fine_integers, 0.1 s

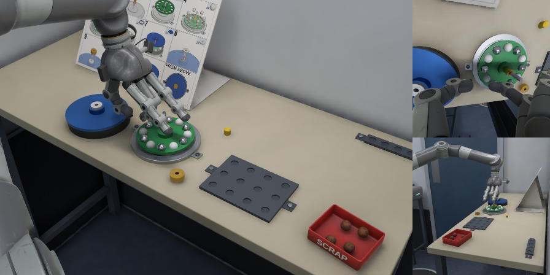R 607 351 56, 0 -20 -98, -1 -98 20, 29, tips 0 -28 158, 30 122 159, 0 24 161, -30 122 159. Camera -36 -309 701, 64 46 -61, 58 -81 0
60695,35071,5580,29409,-119,-56,2864,0,-2770,15790,3034,12212,15939,0,2424,16059,-3034,12197,15913

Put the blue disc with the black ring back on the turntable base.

59459,35921,6043,29105,5277,494,2748,0,-2691,15792,3034,12433,15709,0,2438,16051,-3034,12398,15718
